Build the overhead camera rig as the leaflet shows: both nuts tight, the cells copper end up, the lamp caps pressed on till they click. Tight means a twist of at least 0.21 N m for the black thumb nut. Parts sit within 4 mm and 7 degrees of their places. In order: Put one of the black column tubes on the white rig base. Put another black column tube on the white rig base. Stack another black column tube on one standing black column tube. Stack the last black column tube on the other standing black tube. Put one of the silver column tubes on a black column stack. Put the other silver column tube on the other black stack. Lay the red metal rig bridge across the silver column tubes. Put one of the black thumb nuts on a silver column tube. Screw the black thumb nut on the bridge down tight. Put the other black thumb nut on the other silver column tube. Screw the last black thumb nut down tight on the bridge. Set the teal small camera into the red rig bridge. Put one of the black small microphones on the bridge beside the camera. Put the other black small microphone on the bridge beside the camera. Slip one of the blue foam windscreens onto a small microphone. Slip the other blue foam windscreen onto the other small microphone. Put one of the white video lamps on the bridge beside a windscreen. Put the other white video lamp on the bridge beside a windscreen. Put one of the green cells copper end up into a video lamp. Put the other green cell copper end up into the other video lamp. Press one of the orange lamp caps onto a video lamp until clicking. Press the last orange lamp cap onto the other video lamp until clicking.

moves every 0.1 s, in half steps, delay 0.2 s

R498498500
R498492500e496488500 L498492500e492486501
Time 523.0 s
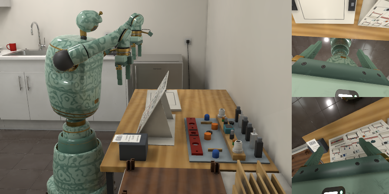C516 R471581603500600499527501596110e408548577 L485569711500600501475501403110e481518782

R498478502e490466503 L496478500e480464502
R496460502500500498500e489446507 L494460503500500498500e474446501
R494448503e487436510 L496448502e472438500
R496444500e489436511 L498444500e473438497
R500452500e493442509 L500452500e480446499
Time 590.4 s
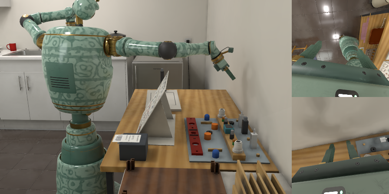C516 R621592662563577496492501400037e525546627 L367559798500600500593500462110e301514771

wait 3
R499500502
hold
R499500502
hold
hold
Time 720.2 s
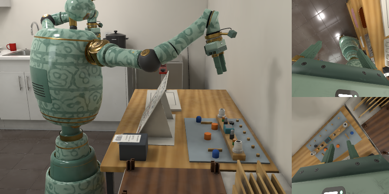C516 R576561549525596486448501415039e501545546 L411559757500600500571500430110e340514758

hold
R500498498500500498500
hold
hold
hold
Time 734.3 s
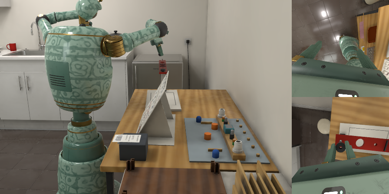C516 R529579787529595508526500403028e520527711 L389559810500600500584500446110e319514796

R504510499
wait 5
R498498498
hold
hold
hold
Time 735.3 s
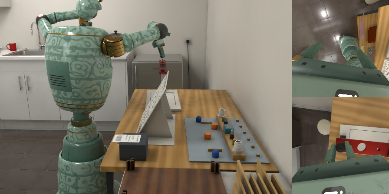C516 R530581787530595508526500403028e520529711 L389559810500600500584500446110e319514796

R500502500
R500506500
R500510500
R498510498
R498510498
R500510498
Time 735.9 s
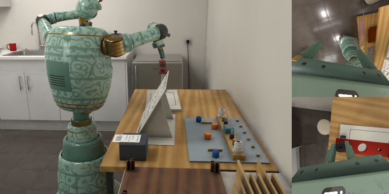C516 R530583787530595508526500403028e520530711 L389559810500600500584500446110e319514796

R500510500
R500508500
hold
hold
R500500500
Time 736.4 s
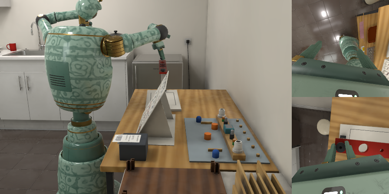C516 R530585787530595508526500403028e521531711 L388559810500600500584500446110e319514796

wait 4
R500500500500500500515
R500500500500500500514
hold
R500498498
hold
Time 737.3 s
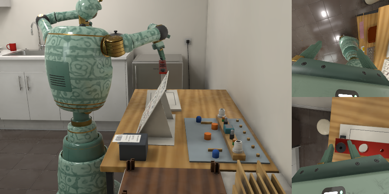C516 R530585787530595508526500403042e520531711 L389559810500600500584500446110e319514796

hold
hold
R496500499498500510500
R494502499493500521500
R494502499492500527500
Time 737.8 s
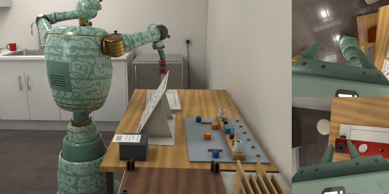C516 R530585787529595508526500403042e521531711 L389559810500600500584500446110e319514796

R494500499494500529500
R495498497494500529500
R495498497493500525500
R496498499495500515500
hold
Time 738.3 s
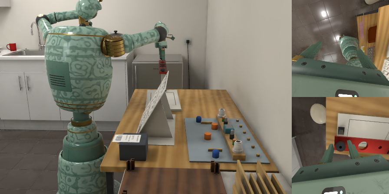C516 R529585787504600501526500403042e519533714 L389559810500600500584500446110e319514796

hold
R500498498502500498460
R500498498500500498460
R500498500500500500471
hold
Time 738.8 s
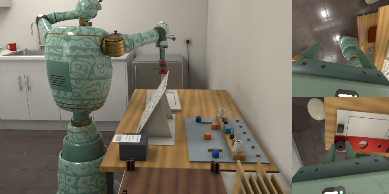C516 R529585787500600500526500403028e518534715 L389559810500600500584500446110e319514796

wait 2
R500504498
R500510498
hold
R500510500498508500500
R500510500498546500500
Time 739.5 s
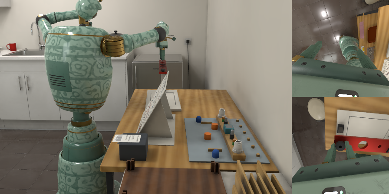C516 R528585787500600500526500403028e518534715 L388558810500600500584500446110e319514796

R500512498500588500500
R502512498500610500500
R502512498498614502500e494482501
R500512500498614502500e492478500
R500512500498614502500e491480502
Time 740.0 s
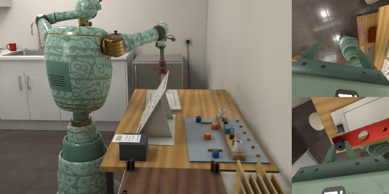C516 R528585787501600501473501404028e518532715 L388559810500600500584500446110e319514796

R500512498498614502500
R500512498500614502500
R500512498500612502500e500496502
R500512498498612502500e502510502
R500512500498614502500e502514500
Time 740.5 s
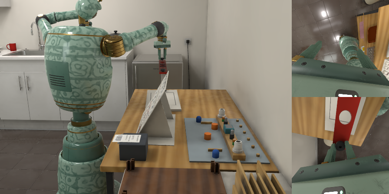C516 R529585787501600501401501485028e516525715 L388559810500600500584500446110e319514796

R500512498500614502500e502504498
R500512498500614502500e502504502
R500512500500614502500e502508502
R500512500500614502500e502506500
R500512500500614502500e501504496
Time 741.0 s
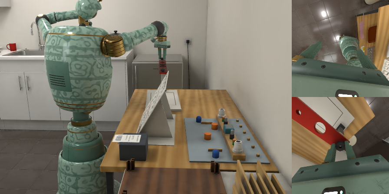C516 R529585787501600500429501571028e516526716 L388558810500600500584500446110e319514796

R500512500500612502500e500504498
R500512500500614502500e502508498
R500512500500614502500
R500512500500610500500
R500512500500590500500
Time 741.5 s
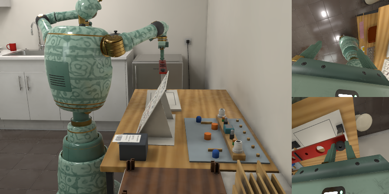C516 R529585787500600499535500594028e515526716 L388559810500600500584500446110e319514796

R500512500500568500500
R500512500500558500500e487478505
R500512500500554500500e467452513
R502512498500536500500e471462512
Re487486505
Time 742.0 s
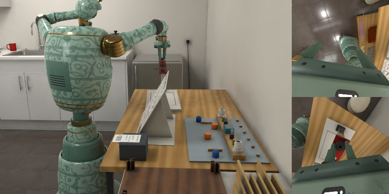C516 R528585787500600500588500548028e511519718 L388558810500600500584500446110e319514796

R504512499500504500500
R502512498
hold
hold
R502506498
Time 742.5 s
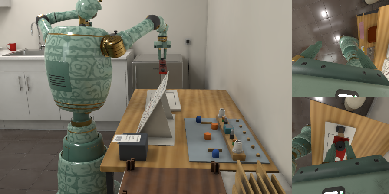C516 R528585787500600500592500538028e509516718 L388558810500600500584500446110e319514796

R502498498498500500514
R502498498498500500512
R500498500
hold
hold
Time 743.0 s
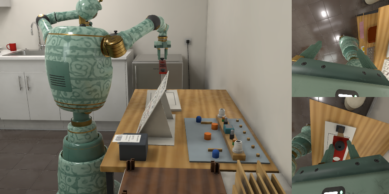C516 R529585787500600499593501538040e509516718 L389559810500600500584500446110e319514796

R500496498
R500494498500494500500
R500496500502458500500e518518492
R498500500502418500500e533540487
R500500500500398500500e535552489
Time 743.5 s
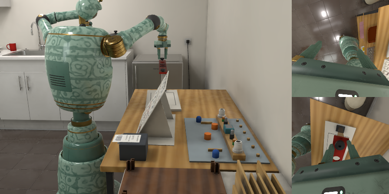C516 R529584787500600499590500543040e509516718 L388559810500600500584500446110e319514796

R502498498500392498500
R500500500500392500500
R498498500500392500500
R498500498500394500500
R498500498500392500500
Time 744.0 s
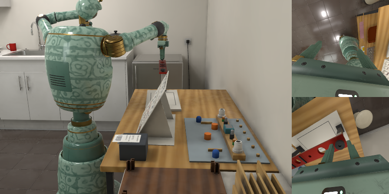C516 R529584787500600499518500598040e516526716 L389559810500600500584500446110e319514796

R500500500500392500500
R500500500500392500500
R498500500500394500500e502514500
R498500500502392500500
R498500500500392500500
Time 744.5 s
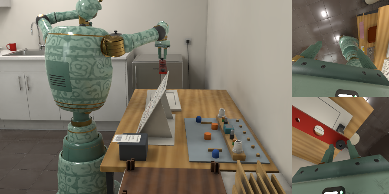C516 R529584787500600500421500561040e517532716 L389559810500600500584500446110e319514796

R500500500500392500500
R500500500500392498500
R498500498502394498500
R498498498500394500500
R500498498500392500500
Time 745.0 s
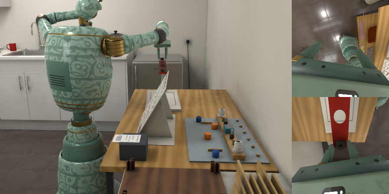C516 R529584787500600500406500466040e518538716 L389559810500600500584500446110e319514796

R500500502500392500500
R500500500500392498500e499510504
R498500500500392498500
R498498498502392500500
R500500500500392500500
